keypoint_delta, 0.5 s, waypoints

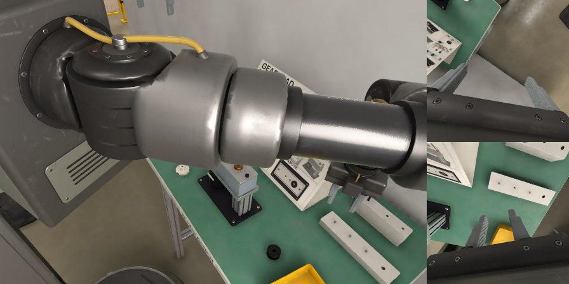R 303 572 407, 0 100 0, 88 1 -48, 40. L -178 298 928, 0 100 0, -83 0 55, 110. Base. Camera 1554, 0 68 73, 100 0 0

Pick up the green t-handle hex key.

R595475553518501519484501481 L500500500 B500500500
